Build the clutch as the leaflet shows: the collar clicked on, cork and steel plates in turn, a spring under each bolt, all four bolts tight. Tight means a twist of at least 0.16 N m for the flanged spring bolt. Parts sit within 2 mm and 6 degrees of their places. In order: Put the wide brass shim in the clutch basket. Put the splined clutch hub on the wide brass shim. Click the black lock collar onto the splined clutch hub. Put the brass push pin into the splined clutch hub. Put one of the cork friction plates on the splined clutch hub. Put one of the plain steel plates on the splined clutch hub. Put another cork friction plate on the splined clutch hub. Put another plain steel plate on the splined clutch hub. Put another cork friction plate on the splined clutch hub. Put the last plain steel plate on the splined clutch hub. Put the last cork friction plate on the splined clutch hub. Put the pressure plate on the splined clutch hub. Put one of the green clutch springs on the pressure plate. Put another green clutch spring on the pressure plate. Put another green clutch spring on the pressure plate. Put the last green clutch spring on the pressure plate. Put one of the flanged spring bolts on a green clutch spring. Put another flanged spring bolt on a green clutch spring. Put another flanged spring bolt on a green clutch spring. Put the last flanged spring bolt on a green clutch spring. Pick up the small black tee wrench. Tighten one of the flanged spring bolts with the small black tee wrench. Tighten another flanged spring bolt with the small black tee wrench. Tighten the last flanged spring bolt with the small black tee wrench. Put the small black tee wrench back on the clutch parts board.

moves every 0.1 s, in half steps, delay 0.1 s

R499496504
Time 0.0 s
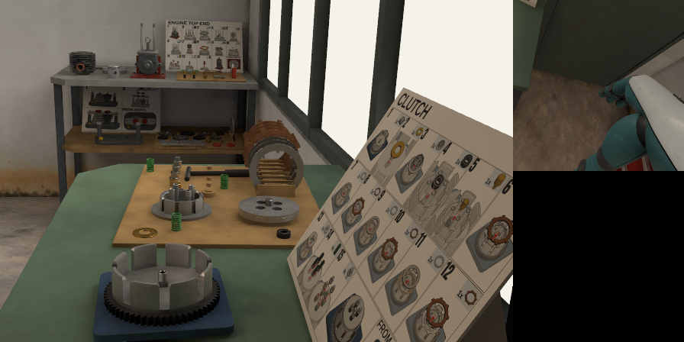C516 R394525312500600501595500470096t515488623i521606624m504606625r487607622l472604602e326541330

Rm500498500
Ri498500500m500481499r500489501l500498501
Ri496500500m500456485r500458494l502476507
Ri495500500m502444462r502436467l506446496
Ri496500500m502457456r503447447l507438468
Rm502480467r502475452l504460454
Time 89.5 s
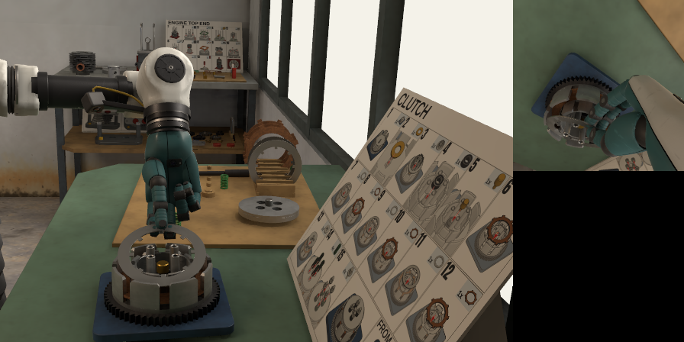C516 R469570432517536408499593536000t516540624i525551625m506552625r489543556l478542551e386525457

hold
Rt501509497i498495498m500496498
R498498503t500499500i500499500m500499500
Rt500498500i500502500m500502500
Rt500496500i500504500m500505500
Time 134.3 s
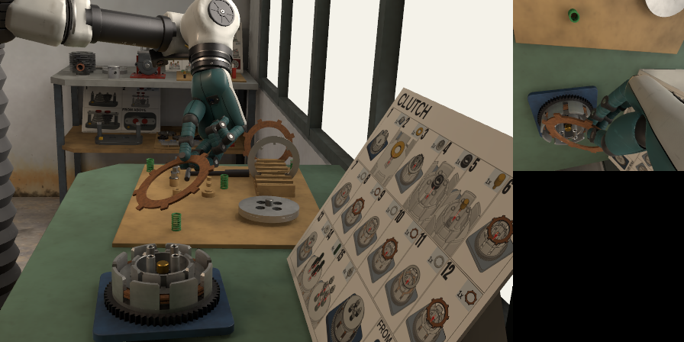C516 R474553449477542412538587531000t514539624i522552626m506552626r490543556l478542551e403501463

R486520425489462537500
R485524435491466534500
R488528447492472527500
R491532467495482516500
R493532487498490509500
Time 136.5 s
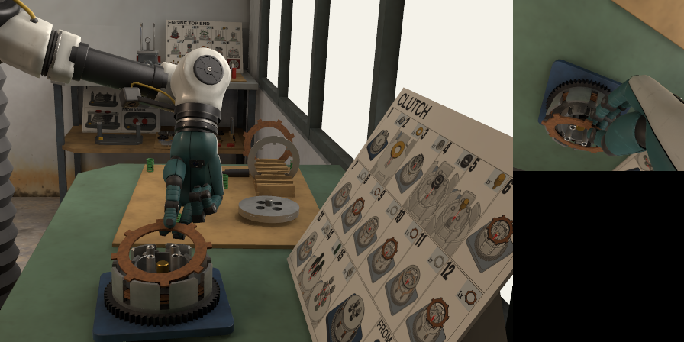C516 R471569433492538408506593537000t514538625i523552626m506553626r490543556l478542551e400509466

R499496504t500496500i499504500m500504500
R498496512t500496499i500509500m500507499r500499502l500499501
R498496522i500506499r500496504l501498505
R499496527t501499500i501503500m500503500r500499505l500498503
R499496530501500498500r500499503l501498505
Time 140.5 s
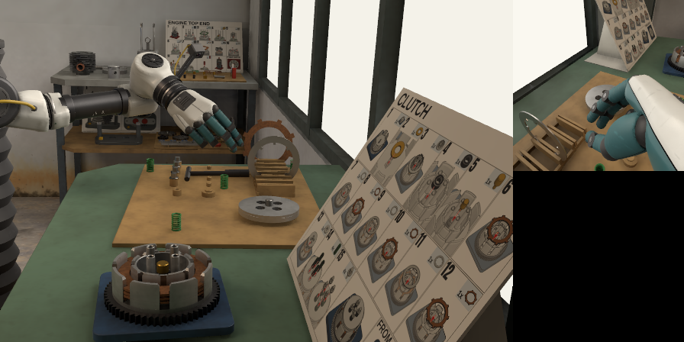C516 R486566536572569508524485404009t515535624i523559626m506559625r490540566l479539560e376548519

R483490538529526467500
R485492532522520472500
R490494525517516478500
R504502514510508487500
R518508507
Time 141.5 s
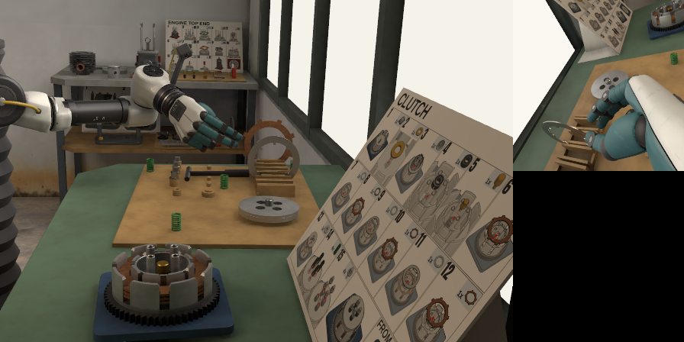C516 R487565543587549506506500400009t515535624i523559626m506559625r490540566l479539560e375548528

R513506503499500502500t500498500i500502500m500502500
R529514502
R534516502
R529516502
R526514503
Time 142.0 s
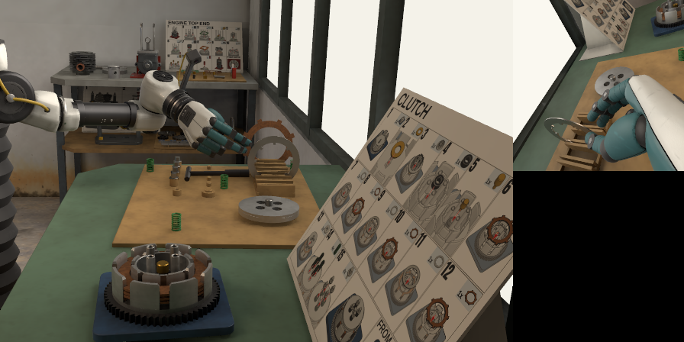C516 R493569544586550505506500400013t515533624i523561626m506561625r490540566l479539560e381546530

R522510502
R512504502
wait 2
R497496500
hold
Rt500505500i500494500m500495500
hold
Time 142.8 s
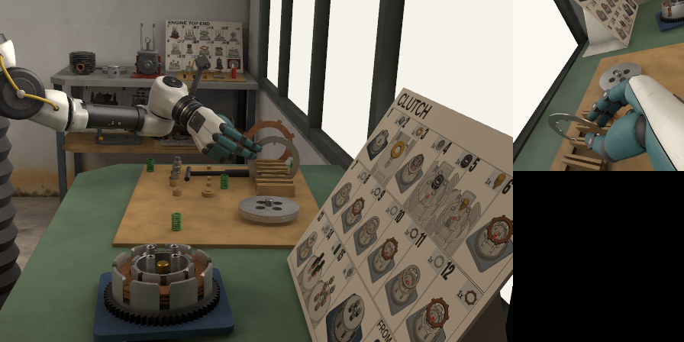C516 R496571544586550505506500400013t515533624i523561626m506561625r490540566l479539560e383545531

Rt500505500i500493500m500495500
Rt500505500i500493499m500495500
Rt500504500m500495500
Rt500504500m500495500
Rt501504499i499497499m500498499
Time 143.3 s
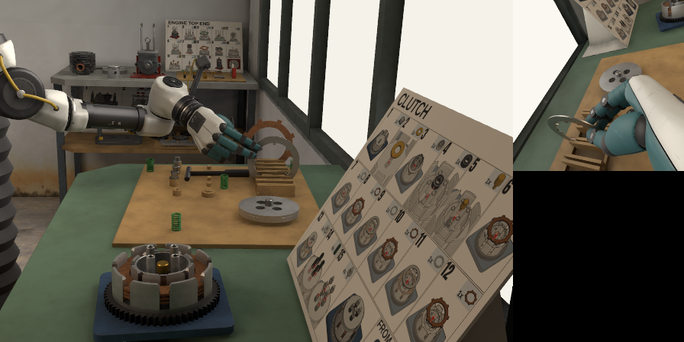C516 R496571544586550505506500400000t515539625i524552626m506553626r490540566l479539560e383545530

Rt501511496i498494498m500496497r500500497l501501498
Rt502518492i497491496m499493495
Rt502518492i497490496r500500497l501500497
Rt502518493i497489496m499491496r500500497l501500497
R499494502i498489496r500500497
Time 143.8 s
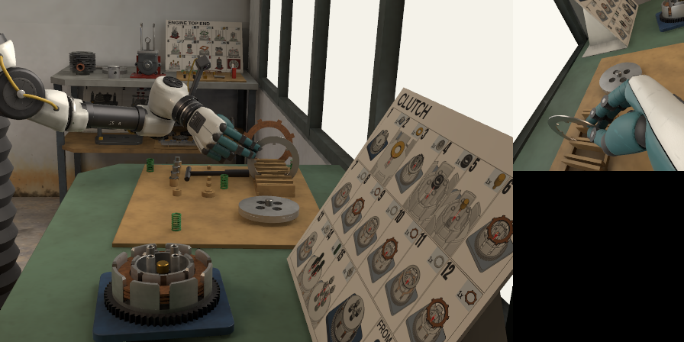C516 R496571544586550505506500400000t515540624i523552626m506552625r490540563l479539557e383545531

R499486502r500500497l500500498
R499476502r500500497l500500498
R499462502500500500500
R497452500499500502500t503519492i497490496r500501497l500501498
R499448492493498505500
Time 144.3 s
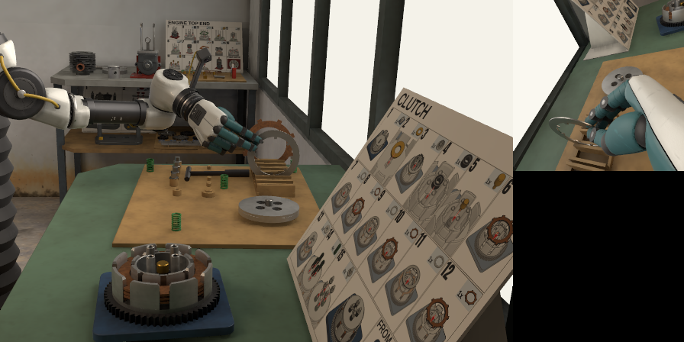C516 R496565544586551505506500400000t515540624i524551626m506552625r490540559l479540553e384545530

R501448480487496513500
R503454467480492522500r499501499l500501498
R505462458474486530500
R506468454469482536500
R505474453468480541500r500501499l500501499
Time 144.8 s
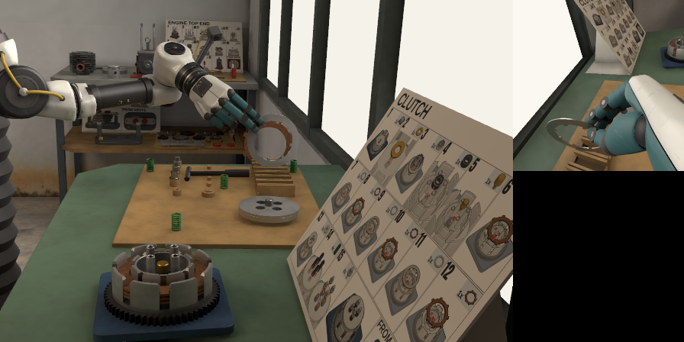C516 R497556535573569502517484403000t515540624i524551626m506552625r490542557l478541551e388544524

R502476453468478541500
R498478455469476542500
R496480456469474542500
R496482456469472542500
R495484458472472542500
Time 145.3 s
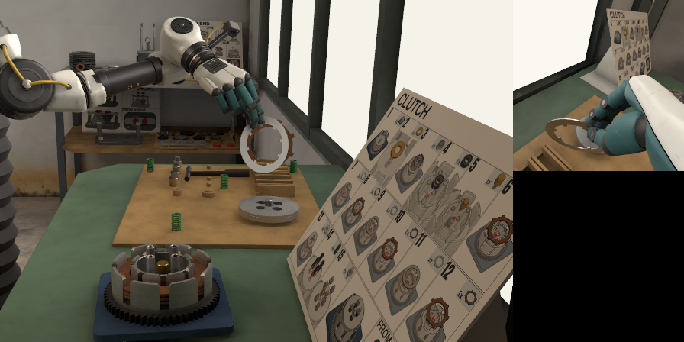C516 R496552523543590493547471417000t515540624i524551626m506552625r490542556l478542551e395540513

R494484457472470542500
R494484457472468542500
R493486454475468541500
R493486451478470541500
R491486447476468543500
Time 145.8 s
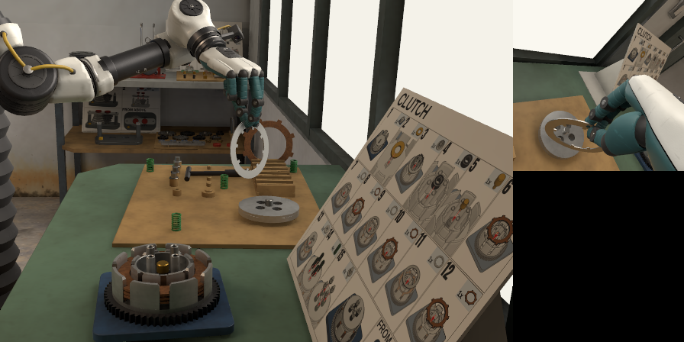C516 R494550510511597479577478440000t515540624i524551626m506552626r490542556l478542551e401534501

R492488443476468543500
R490490438478468544500
R489492433481470543500
R488494429482470545500
R486494425482470545500
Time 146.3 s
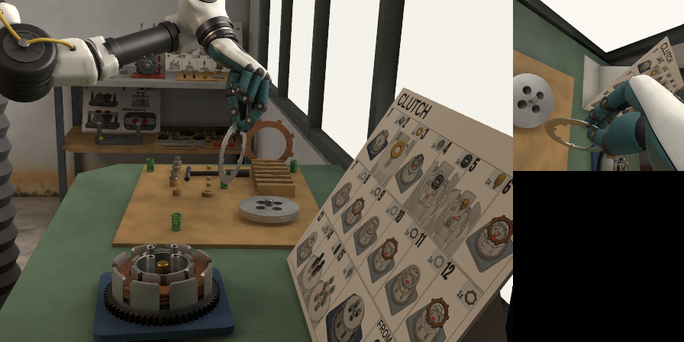C516 R491548493483590461594504466000t515540624i524551626m506552626r490542556l478542551e405524487

R483496422484470546500
R479500424484470546500
R479502424484468546500
R476504427485466544500
R475504432486466543500
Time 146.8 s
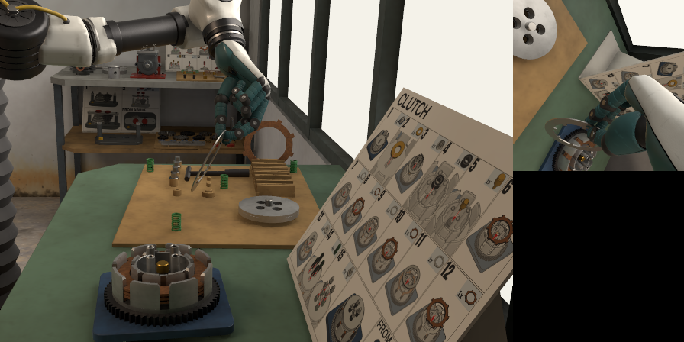C516 R485549472463571441591540490000t515540624i524551626m506552626r490542556l478542551e406513476

R475506434489466543500
R476506437489464543500
R476508440489462543500
R475508444490462541500
R477510446492462542500
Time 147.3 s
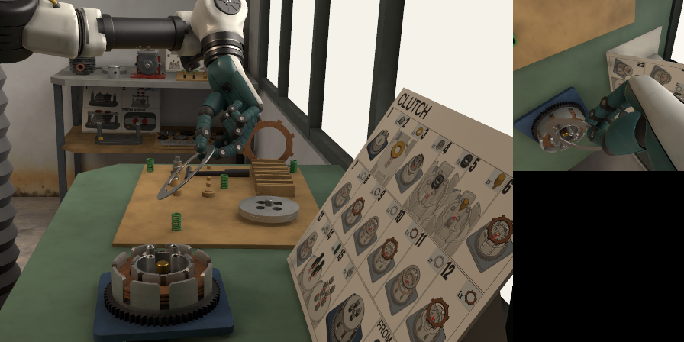C516 R479551455462550422569571512000t515540624i524551626m506552626r490542556l478542551e405507469

R477510446492462542500
R477514449495460542500
R477514449495460542500
R479514450496462540500
R479518453497464539500
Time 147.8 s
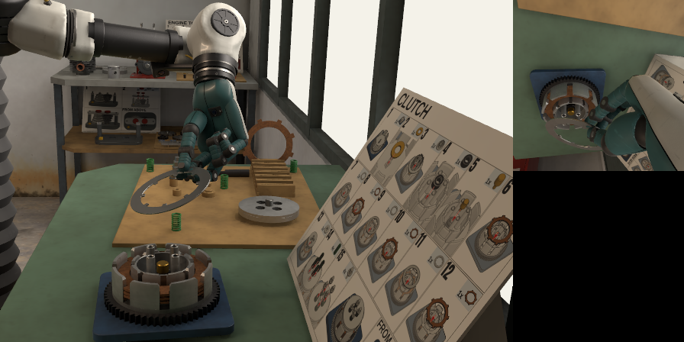C516 R474555440476534409531591526000t515540624i524551626m506552626r490542556l478542551e403506466

R483518461499468533500
R485522470500474526500
R489524481499482517500
R492526491498490509500
R496516499
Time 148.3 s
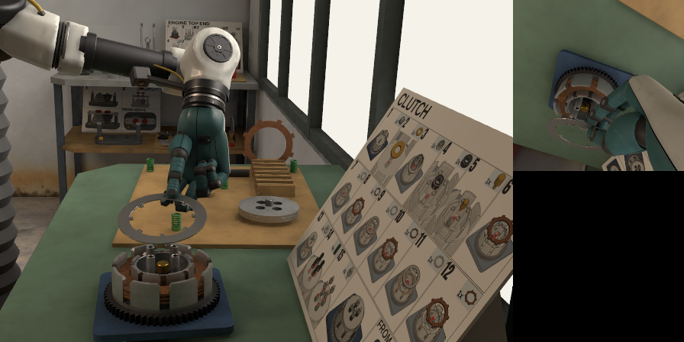C516 R472561433488530405506595529000t515540624i524551626m506552626r490542556l478542551e402509467

hold
R498496503500500500500
hold
hold
R496506499505500497500
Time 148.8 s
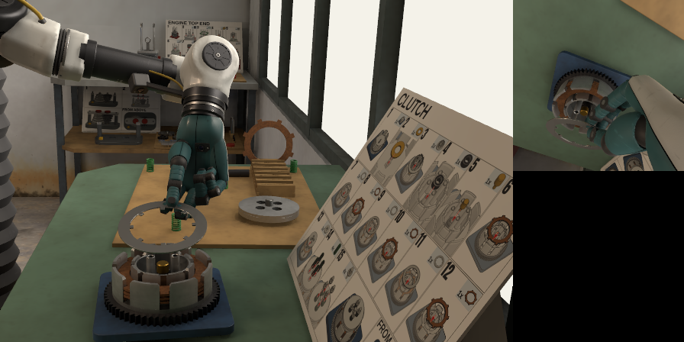C516 R472562433488530405506595529000t515540624i524551626m506552626r490542556l478542551e402510468

R494518498509500495500
R494520498511500493500
R496516499511500493500
R496512499
R496510499
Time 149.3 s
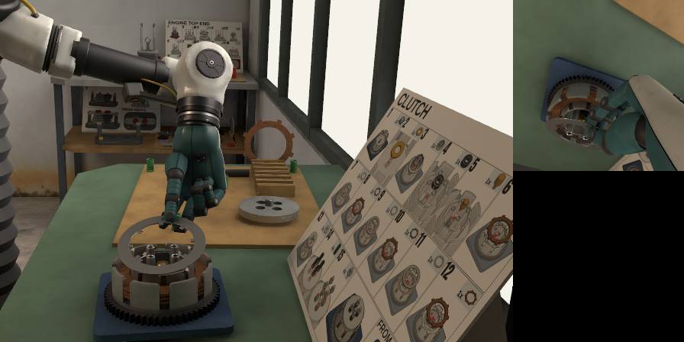C516 R471568432490538408510592537000t515540624i524551626m506552626r490542556l478542551e400507465

R496508502t503518493i496489495r500501500
R498508503
R498504503500498500500
hold
hold
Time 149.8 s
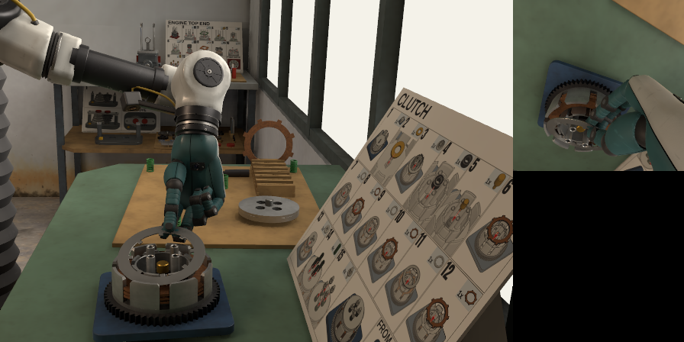C516 R471570432490538408510592537000t515540624i522551626m506552626r490543556l478542550e400509466

hold
Rt502509497i499495498m500496498
Rt500499500i500499500m500499500
R498496503t500498500i500502500m500502500
R499496504t500496500i500504500m500504500
R498496512t500496500i501510501m500507500r500499502l500499501
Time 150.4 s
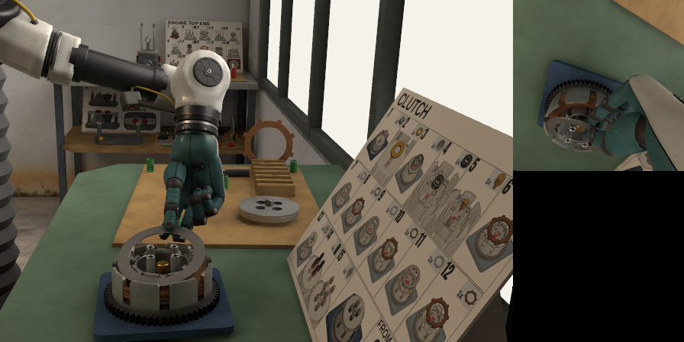C516 R471570432491538408510592537000t514537624i523552626m506553626r490543556l478542550e400510466

R498494522t500496500i500508500m500506500r500500504l501498505
R499494527t500499500i501504500r500499504l500498504
R502496530i500500499m500501499r500497504l501498506
R503496538501504498500r500497504
R503494551502508494500m500499500r500499504l501500504
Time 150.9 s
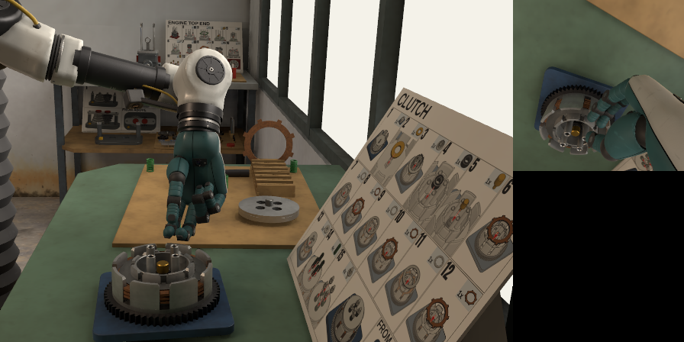C516 R472570438490538408510592537010t514535624i523560626m506560625r490541561l478539556e400513469

R507488572503516487500r500501503l500500502
R509484589505526478500r500500502l500500502
R512482594508536471500r500500502
R513480590511544467500
R512482581513546467500
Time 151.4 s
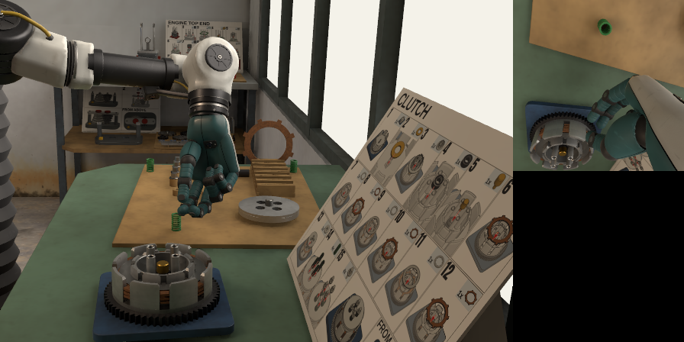C516 R474568458478545413534587537009t514535624i523559625m506559626r490540565l479539560e403518476

R512482578513546467500
R513484574512546469500
R513484574513546467500
R513484574513546467500
R511484576513546467500
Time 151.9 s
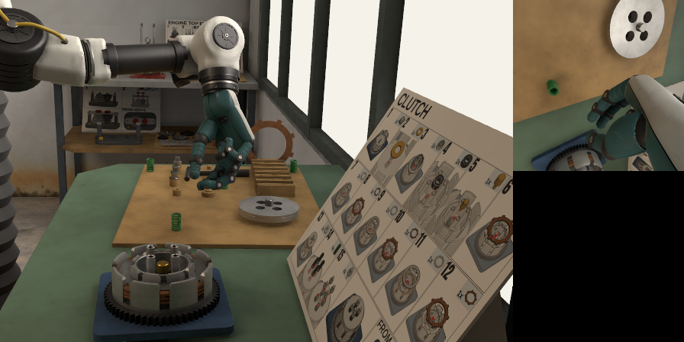C516 R478565478462563432570568524009t514535624i523559625m506559626r490540566l479539560e405521482

R513486580513546467500
R515486581515544468500
R516486586515544466500
R515486591516544464500
R511486593513542464500
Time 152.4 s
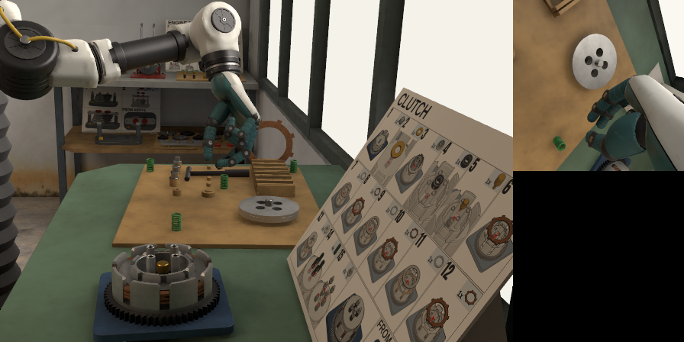C516 R482563500462582458591541498009t514535624i523559625m506559626r490540566l479539560e405527494

R511484593513542464500
R508486593513542464500
R507486590513544464500
R504486588515544466500
R501486582513544467500
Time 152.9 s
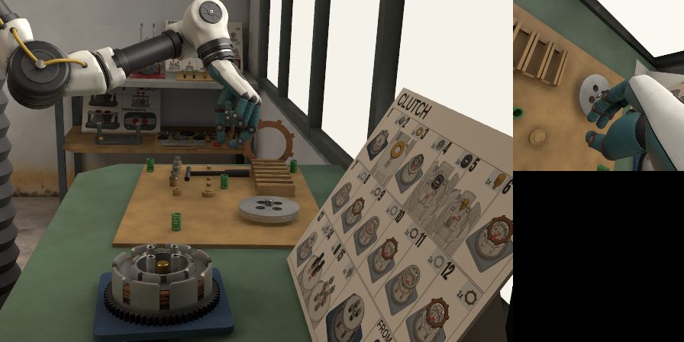C516 R486560525479596481593514465009t514535624i523559625m506559626r490540566l479539560e403535514

R499486578513544467500
R498488573513546467500
R498490567515546468500
R497490564516546470500
R496490563516546470500
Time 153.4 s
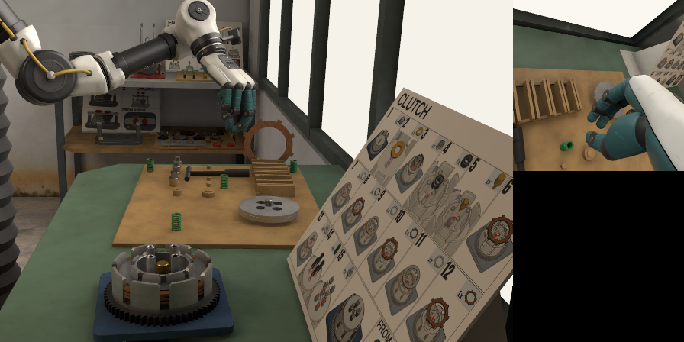C516 R487558544503600497572496431009t514535624i523559625m506559626r490540566l479539560e398537533

R497490562515546468500
R497490559516544467500
R497488559517542465500
R494490559519542464500
R494488559519540464500
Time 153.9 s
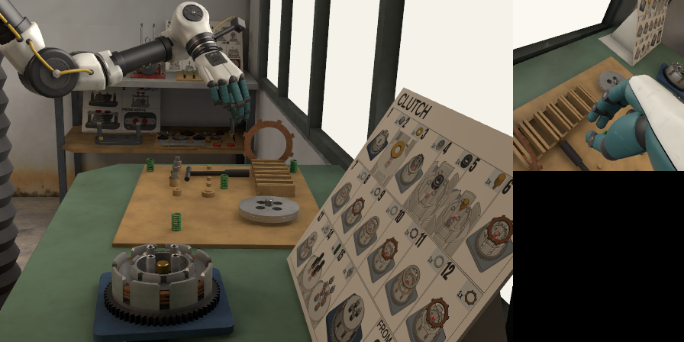C516 R488556560532595504538492408009t514535624i523559625m506559626r490540566l479539560e394536549

R494488556517536465500
R494490549516532467500
R496496540514526473500
R501502531512518479500
R509510517507510488500
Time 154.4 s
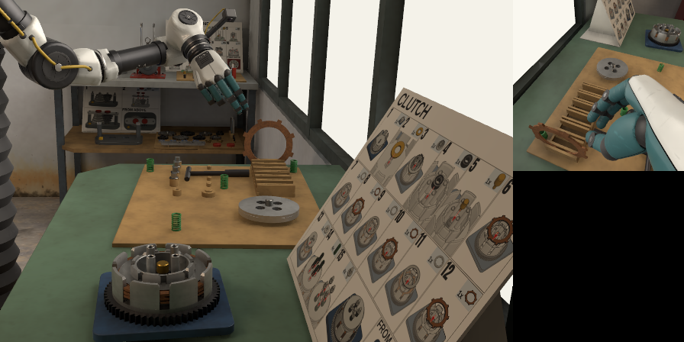C516 R489554573558581504508498400009t514535624i523559625m506559626r490540566l479539560e391532558

R513518506
R510514500
hold
hold
hold
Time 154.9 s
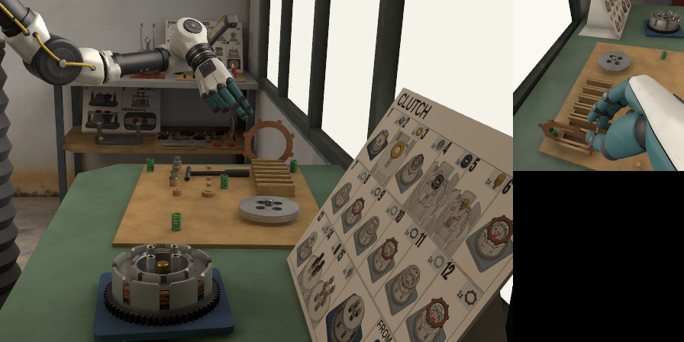C516 R492557574561579503505500400009t514535624i523559625m506559626r490540566l479539560e393531558

R505510504t501498500i501501500m500502500
R512522504499500502500
R518526504
R516522502t500499500i500501500
R514520501
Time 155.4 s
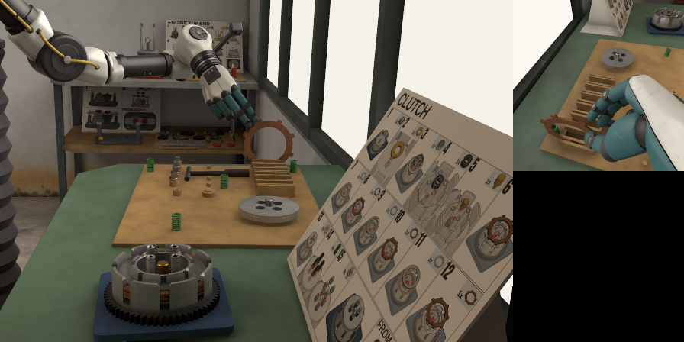C516 R495563575561580503505499400013t515533624i524560625m506561626r490540566l479539560e396529559

R512516502
hold
R500500500
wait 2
Rt500505500i500495500m500494500
hold
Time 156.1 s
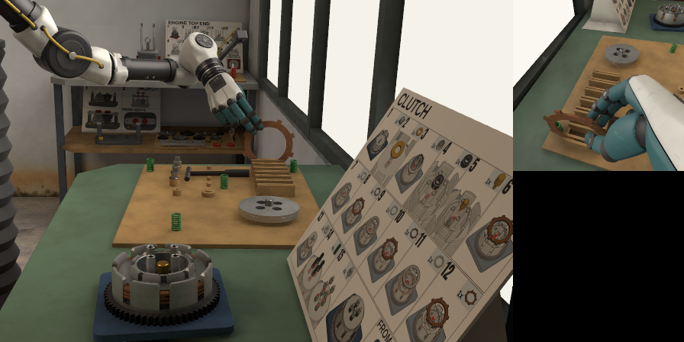C516 R497566575561580503505500400013t515533624i524561625m506561626r490540566l479539560e397528559

Rt500505500i500495500m500494500
Rt500505500i500494500m500494500
Rt500504500i500495500
Rt500502500m500498499
Rt500507497i499497498m500496497r500500499l500500499
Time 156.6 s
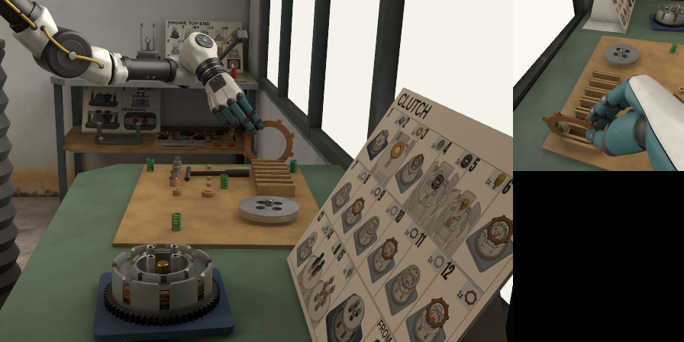C516 R497565575561580503505500400000t515538625i524553626m506554627r490540566l479539560e397528559

Rt501514494i498495497m499493495r500500497l501500497
Rt502519492i497493496m499490495
Rm499491495r500500497
Ri498492497m499490495r500500497l501500497
hold
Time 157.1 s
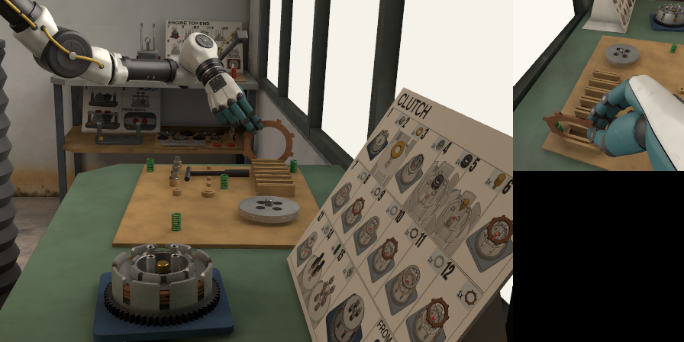C516 R497566575560580503506500400000t515540624i523553625m506553625r490540563l479539557e398528559

Rr500500497
Rr500500497l500500498
hold
R497494500
R497486500r499501498l500501498
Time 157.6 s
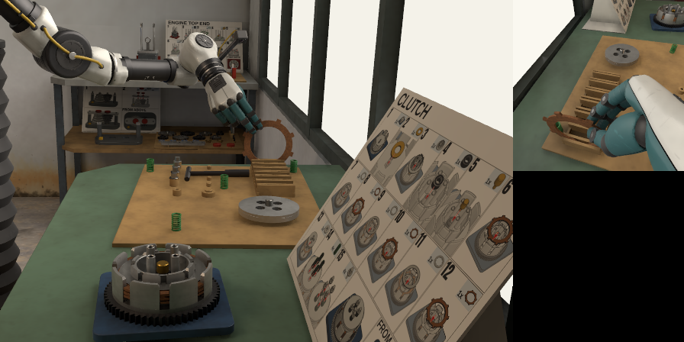C516 R497565575561580503506500400000t515540624i523553625m505553625r491540559l479539553e397528559

R497476500
R497464500
R497454500
R498448493498496506500r500502499l500501499
R499448482493490512500
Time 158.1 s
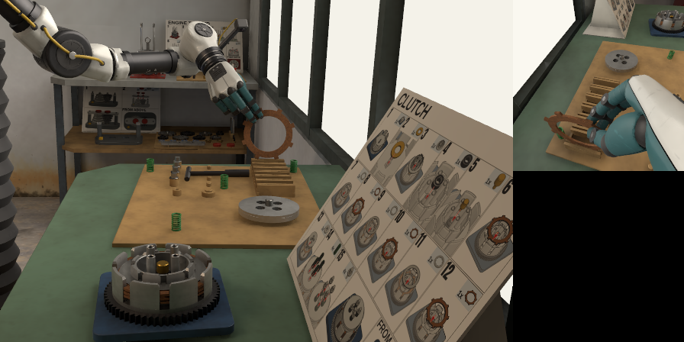C516 R497557575559581503507499400000t515540624i523553625m505553625r490541557l479540552e398528559

R503456464489482520500
R503466451486476527500
R500474442481470533500
R499478438480464535500
R498482435480460535500
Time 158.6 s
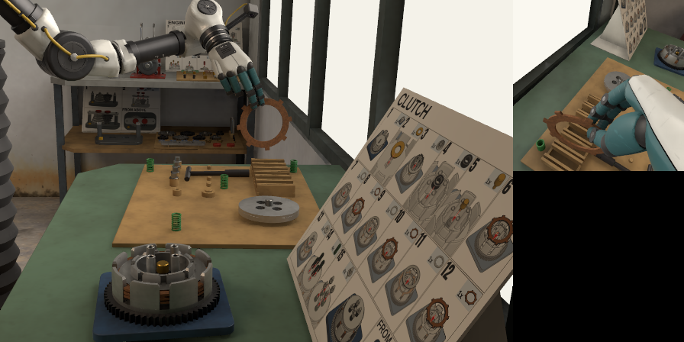C516 R497550562537593503531491405000t515540624i523553625m505553625r490543556l478541551e402529551

R497484436481460536500
R495486435480460535500
R494488434481458533500
R492490433482458532500
R494490431484456533500
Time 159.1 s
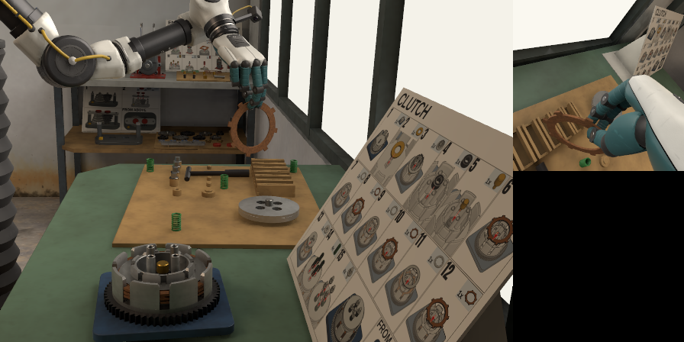C516 R495548545507600495565492425000t515540624i523553625m505552625r490543556l478541551e406531536

R492492430484456533500
R491490424484456530500
R491492419485456532500
R490494413484456533500
R488496409485458534500
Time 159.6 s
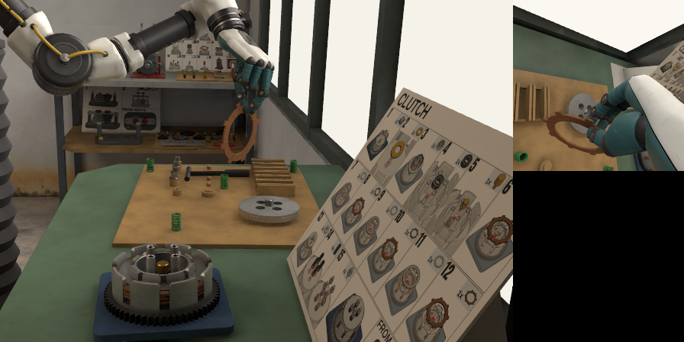C516 R493547524483596479590507456000t515540624i523553625m505552625r490543556l478541551e410529517

R483498405485458534500t501517493m500492496l500501500
R482498401487458536500
R478500399486458537500
R478500399486460537500
R474502398486460537500
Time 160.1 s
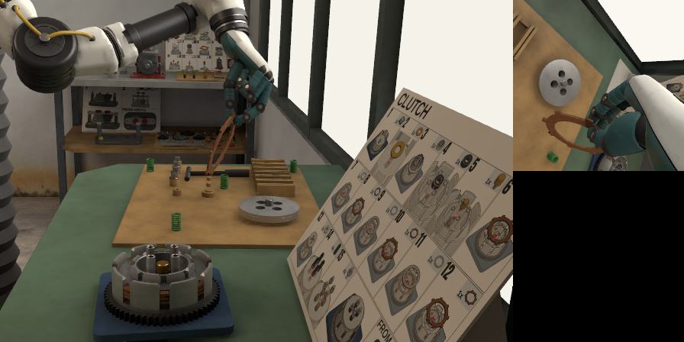C516 R487547497464583458593534489000t515540624i523553625m506553625r490543556l478542551e411521493

R472504401487462538500
R471506405487462536500
R474508410487460536500
R473508415487458536500
R474510420487458536500
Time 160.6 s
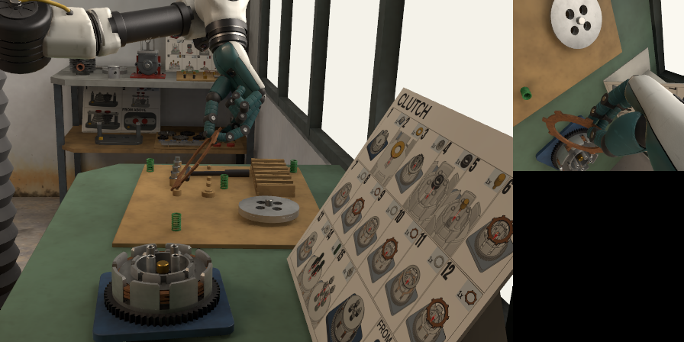C516 R480549472459564435576563514000t515540624i523553625m506553625r490543556l478542551e408511475

R475512422487458536500
R477514423488458534500
R477514426488458534500
R479514430488456534500
R479516430490456535500
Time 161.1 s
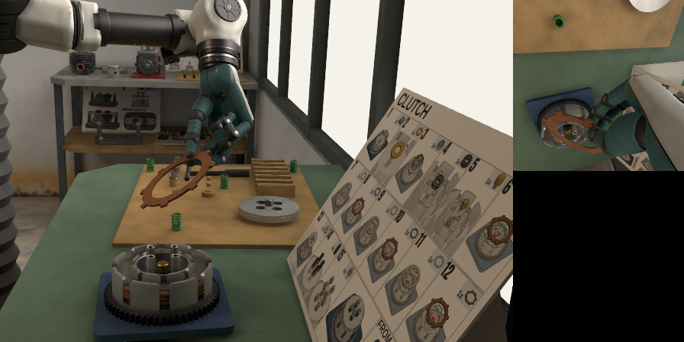C516 R475553451471545415544585529000t515540624i523553625m506553625r490543556l478542551e404504466

R481518431490458535500
R481522434489460533500
R482526442492464529500
R485526452493470525500
R490530471495480516500
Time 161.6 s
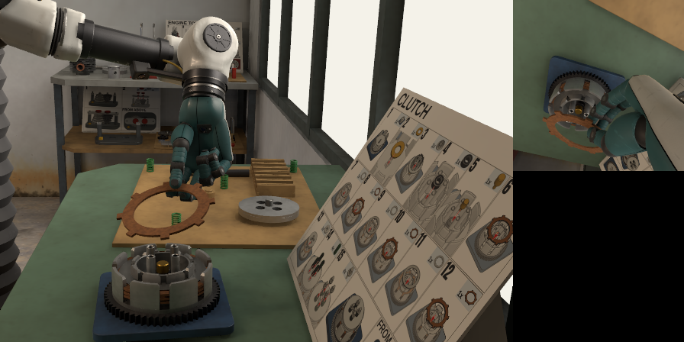C516 R472559434490532406508595532000t515540624i523553625m506553625r490543556l478542551e401504463

R494530488498490506500
R497518498499496502500
hold
hold
hold
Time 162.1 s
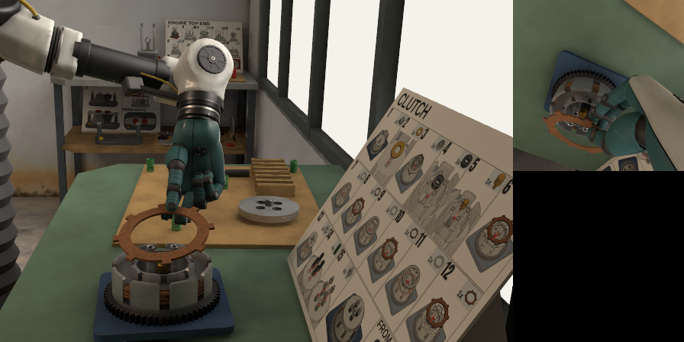C516 R472564433494531405504595531000t515540624i523553625m506553625r490543556l478542551e400508465

R494504501506500502500
R494512501513498506500
R494514501513498506500
R494512501509500502500
R496512502
R496510502
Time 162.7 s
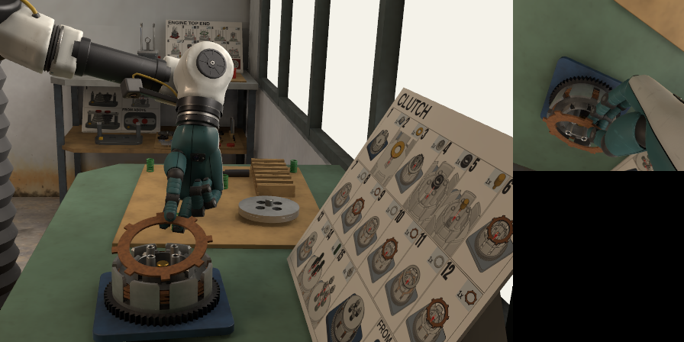C516 R471568432493539408501592539000t515540624i523553625m506553625r490543556l478542551e401508466

R498504503
hold
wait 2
Rt500508497i499496499m500496498
R498496503t500499500i500499500m500499500
Rt500498500i500502500m500502500
